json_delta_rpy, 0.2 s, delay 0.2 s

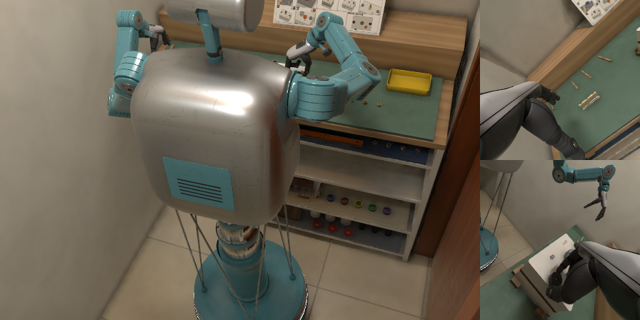R 529 -76 932, 0 0 -100, -13 99 0, 20, tips 15 22 124, 15 71 126, 6 43 74. L 482 439 992, 0 0 -100, -100 0 0, 96, tips 15 12 123, 21 -106 124, 4 -106 125. Base. Camera -765 -413 1984, 60 29 -74, 32 -94 -10

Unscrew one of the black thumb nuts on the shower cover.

{"right": {"rotation": {"roll": -0.3, "pitch": 0.0, "yaw": -12.5}}}
